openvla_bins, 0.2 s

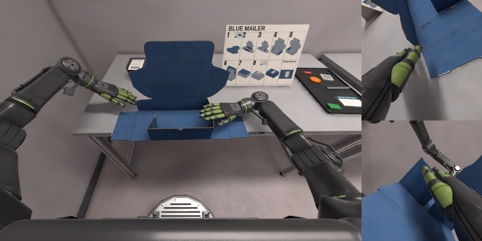R 151 19 607, -62 58 53, -73 -18 -66, 31, tips 55 104 74, 27 148 92, 5 153 101, -17 144 98, -40 121 86. L -323 -67 644, -8 63 77, -98 9 -17, 29, tips 56 -104 74, 26 -144 97, 5 -153 102, -18 -147 96, -40 -123 85. Base. Head 0 52. Camera 1311, 0 -61 -79

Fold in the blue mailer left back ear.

128 128 128 128 128 128 76 128 128 128 129 129 127 128 128 128 128 128 128 128 128 127 132 123 134 128 129 126 78 128 128 128 128 128 128 128 128 128 128 128 128 128 128 128 128 128 128 128 128
